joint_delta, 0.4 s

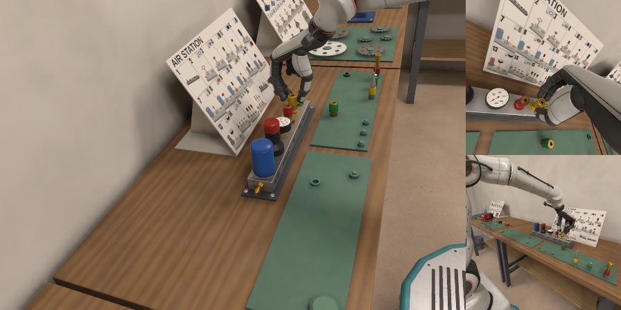R joints 11 6 96 -23 50 3, 664 -121 91, -2 -1 -100, 93 -36 -1, 28, tips 21 42 176, 33 92 178, 9 91 177, -14 57 93, -30 55 85. Torso joints 249. Base. Camera 396 801 598, 38 -72 -58, -92 -37 -13

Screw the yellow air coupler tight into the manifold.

R570516483778519033501t500500500m500500500r500500500l500500500 B500500500
